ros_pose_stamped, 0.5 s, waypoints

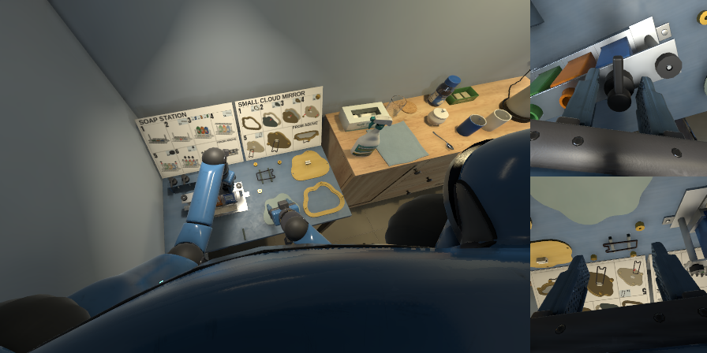R 351 -136 136, 63 3 -78, -5 100 0, 70. L 485 57 132, 0 0 -100, -55 -83 0, 43. Base. Camera 91 -15 951, 44 -11 -89, -24 -97 0
right_pose: {position: {x: 0.3514, y: -0.1357, z: 0.1357}, orientation: {x: -0.026, y: 0.942, z: 0.009, w: 0.333}}
right_gripper: {position: 0.0700}
left_pose: {position: {x: 0.4849, y: 0.0567, z: 0.1323}, orientation: {x: 0.957, y: -0.290, z: -0.002, w: 0.001}}
left_gripper: {position: 0.0425}
base: {forward: 0.0000, left: 0.0000, turn_left: 0.000}

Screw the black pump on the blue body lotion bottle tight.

right_pose: {position: {x: 0.3514, y: -0.1358, z: 0.1357}, orientation: {x: -0.026, y: 0.942, z: 0.009, w: 0.333}}
left_pose: {position: {x: 0.4853, y: 0.0567, z: 0.1266}, orientation: {x: 0.958, y: -0.285, z: 0.003, w: 0.000}}
left_gripper: {position: 0.0205}
